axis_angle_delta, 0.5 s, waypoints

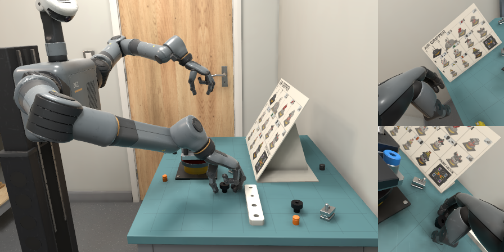R 601 -183 16, 0 0 -100, 97 25 0, 40, tips 17 19 123, 26 75 124, 6 75 125, -13 40 66. L 515 289 224, 0 0 -100, -100 1 0, 41, tips 17 -18 124, 26 -76 125, 6 -76 125, -13 -40 66. Base. Camera 595 -1046 467, -10 95 -28, 99 9 -6

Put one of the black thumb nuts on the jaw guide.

right position: -0.2 0.0 1.2; rotation: -0.01 0.16 0.99 0.5; gripper: 4.0; thumb: 0.0 0.0 0.0; index: 0.0 0.0 0.0; middle: 0.0 0.0 0.0; ring: 0.0 0.0 0.0
left position: 0.0 0.1 0.0; gripper: 4.0; thumb: 0.0 0.0 0.0; index: 0.0 0.0 0.0; middle: 0.0 0.0 0.0; ring: 0.0 0.0 0.0
base: 0.0 0.0 0.0
